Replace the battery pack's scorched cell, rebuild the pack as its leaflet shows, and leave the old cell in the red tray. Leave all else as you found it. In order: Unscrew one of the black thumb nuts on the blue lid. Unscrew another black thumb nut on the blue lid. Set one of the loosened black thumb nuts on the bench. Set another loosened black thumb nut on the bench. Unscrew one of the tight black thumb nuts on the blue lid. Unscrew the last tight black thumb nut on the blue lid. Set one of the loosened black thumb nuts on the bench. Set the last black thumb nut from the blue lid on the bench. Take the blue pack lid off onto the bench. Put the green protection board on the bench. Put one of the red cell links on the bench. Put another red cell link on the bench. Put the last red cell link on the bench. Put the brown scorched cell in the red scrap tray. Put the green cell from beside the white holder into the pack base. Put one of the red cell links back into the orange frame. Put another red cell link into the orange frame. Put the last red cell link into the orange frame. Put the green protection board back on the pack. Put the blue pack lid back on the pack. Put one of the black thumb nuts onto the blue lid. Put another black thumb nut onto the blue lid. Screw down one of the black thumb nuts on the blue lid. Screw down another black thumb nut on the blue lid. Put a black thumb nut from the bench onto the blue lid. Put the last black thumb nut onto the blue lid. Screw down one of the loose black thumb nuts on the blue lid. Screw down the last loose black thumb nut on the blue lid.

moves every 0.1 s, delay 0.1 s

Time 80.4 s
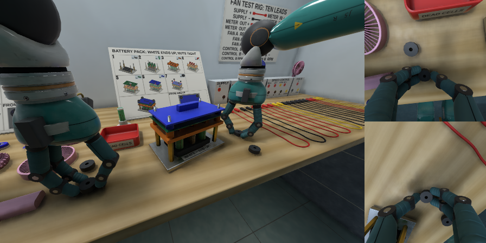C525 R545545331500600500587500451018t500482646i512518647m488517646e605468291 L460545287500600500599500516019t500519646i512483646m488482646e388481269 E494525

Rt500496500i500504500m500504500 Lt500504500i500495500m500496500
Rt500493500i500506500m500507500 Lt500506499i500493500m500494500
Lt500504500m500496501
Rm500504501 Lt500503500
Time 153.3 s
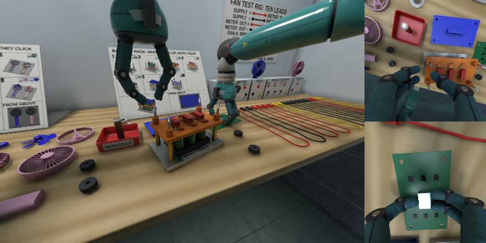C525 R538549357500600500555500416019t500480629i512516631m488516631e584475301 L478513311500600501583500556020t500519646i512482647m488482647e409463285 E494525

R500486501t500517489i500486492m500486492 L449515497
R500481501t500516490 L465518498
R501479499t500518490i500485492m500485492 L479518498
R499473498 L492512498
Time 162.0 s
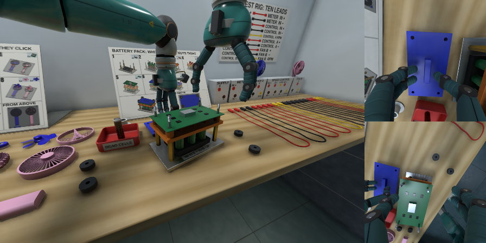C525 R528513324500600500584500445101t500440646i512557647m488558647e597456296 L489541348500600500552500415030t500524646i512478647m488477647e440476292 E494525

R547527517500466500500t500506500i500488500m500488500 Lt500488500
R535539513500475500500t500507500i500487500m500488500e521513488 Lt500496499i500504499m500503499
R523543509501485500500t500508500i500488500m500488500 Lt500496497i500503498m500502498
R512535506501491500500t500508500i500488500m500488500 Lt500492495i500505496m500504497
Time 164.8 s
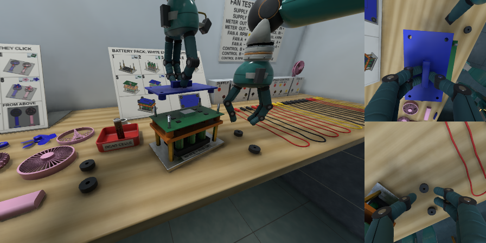C525 R546534331500600500599500485034t500474646i512525647m488525647e608465290 L502509324499600501555501416009t500514644i512488646m488487645e435460292 E494525

L507507484499499499500
L503504493
hold
hold
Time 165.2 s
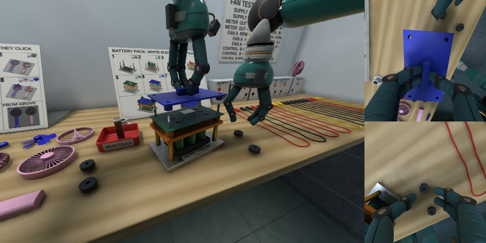C525 R546534331500600500599500485034t500474646i512525647m488525647e608465290 L504511319500600500556500417009t500514644i512488646m488487645e435461292 E494525

hold
L500501499500499500500
L500503497501498501500
L500505496
L501506497
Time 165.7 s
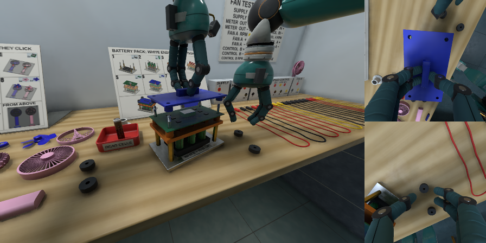C525 R546534331500600500599500485034t500474646i512525647m488525647e608465290 L504512318499600501557501418009t500514644i512488646m488487645e435462292 E494525

L500506499
L500506500
L500506500t500492497m500509496
L501505499
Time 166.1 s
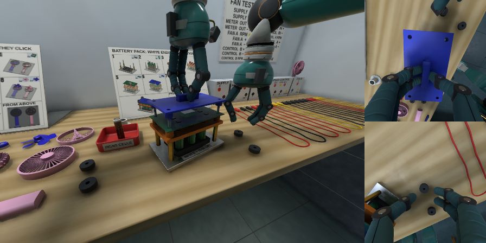C525 R546534331500600500599500485034t500474646i512525647m488525647e608465290 L504514318499600501557501418009t500514644i512488646m488487645e434463292 E494525

L500505499
L500505500
L500505500
L500505499
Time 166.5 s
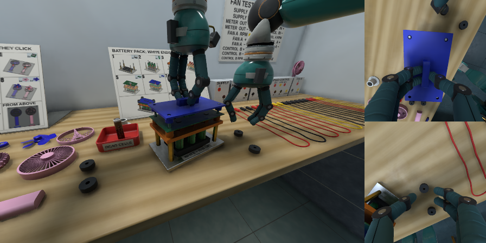C525 R546534331500600500599500485034t500474646i512525647m488525647e608465290 L504517318499600501557501418009t500514645i512488646m488488645e434464292 E494525

L500506499
L500506499
L500506499
L501506499
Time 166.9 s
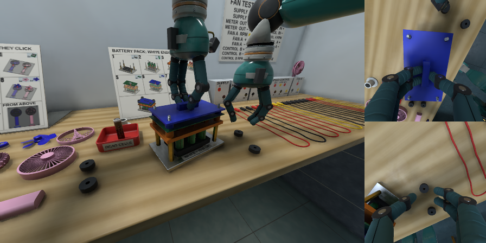C525 R546534331500600500599500485034t500474646i512525647m488525647e608465290 L504519317499600501557501418009t500514644i512488646m488488645e434466292 E494525

L500500500
hold
hold
hold
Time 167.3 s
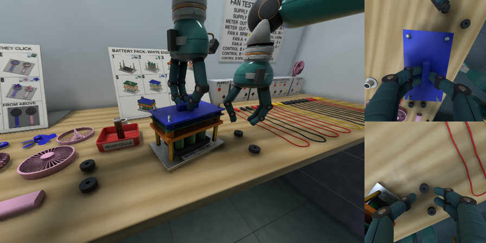C525 R546534331500600500599500485034t500474646i512525647m488525647e608465290 L504519318499600501557501418009t500514644i512488646m488487645e434466292 E494525

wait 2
Lt500494498i500506498m500508497
Lt500497499i500503499m500503498
Lt500501500i500499500m500499500
Lt500502500i500498500m500498500
Lt500503500i500497500m500497500
Lt500504500i500496500m500496500
Lt500509500i500492500m500493500
Lt500510501i500492500m500493501
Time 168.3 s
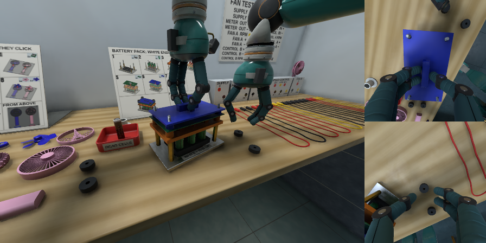C525 R546534331500600500599500485034t500474646i512525647m488525647e608465290 L504519317499600501557501418017t500518644i512484646m488483645e434466292 E494525

Lt500510501
Lt500507501m500497501
Lt500506501
Lt500504501
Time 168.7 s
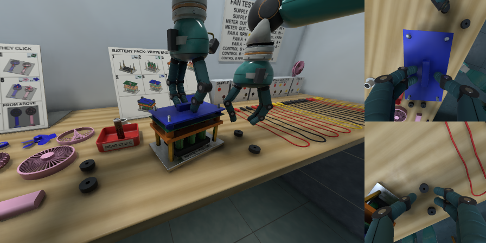C525 R546534331500600500599500485034t500474646i512525647m488525647e608465290 L504519318499600501557501418034t500528645i512477646m488477646e434466292 E494525

Li500498500m500498500
L500493499500499500500t500502501
L500483498t500501501
L494481494499493500500t500498500
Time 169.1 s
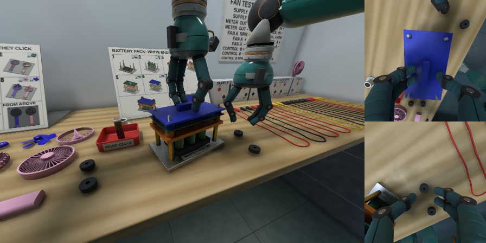C525 R546534331500600500599500485034t500474646i512525647m488525647e608465290 L504515317500600501558501418038t500530646i512475646m488475646e434464292 E494525

L485489489499485500500t500496499
L472496481500474499500
L460499472500462500500
L452503467500455500500t500499500
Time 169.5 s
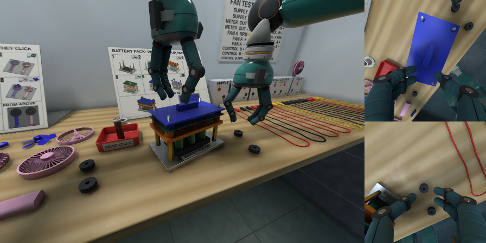C525 R546534331500600500599500485034t500474646i512525647m488525647e608465290 L493513309500600501583501445034t500527645i512475646m488475646e421463290 E494525

L448506464500452500500
L450516465499453500500
L454527468499455500500
L461535472499461500500
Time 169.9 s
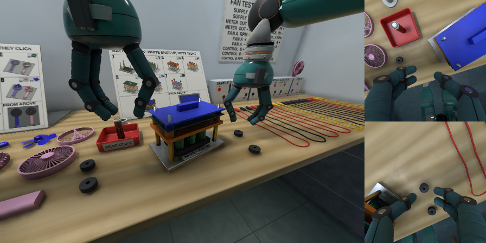C525 R546534331500600500599500485034t500474646i512525647m488525647e608465290 L472519295500600501599500511034t500526645i512475646m488475646e399466279 E494525

L467539476499468500500
L475533482499477500500
L483523488500484500500
L491512494500491500500
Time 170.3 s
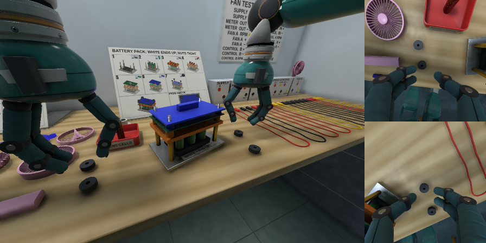C525 R546534331500600500599500485034t500474646i512525647m488525647e608465290 L461533287500600501589500546034t500526645i512475646m488475646e388473270 E494525

L497505498
hold
hold
R499512500 L500512501500501501500
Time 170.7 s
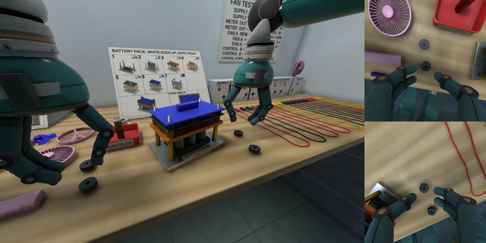C525 R546534331500600500599500485034t500474646i512525647m488525647e608465290 L460534286500600500587500549034t500526645i512475646m488475646e387473269 E494525

R498524501 L500524501
R499529500 L501528501500501500500
R499523500t500505500i500496500m500496500 L501524501t500496500i500503500m500504500e501510499
R500514499t500509500i500492500m500492500 L500514501t500489500i500511500m500511500
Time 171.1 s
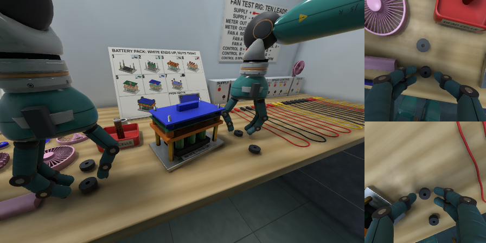C525 R545544331500600500599500485033t500475646i512524647m488524647e606470291 L460544286500600500588500548033t500525645i512475646m488476646e388479269 E494525

Rt500504499i500497499m500497499 L500504500
Rt500503500i500497500m500497500 Lt500498500i500501500m500502500
Rt500505500i500495500m500495500 Lt500494498i500504499m500505499
Rt500504500i500496500m500496500 Lt500490495i500507497m500508497
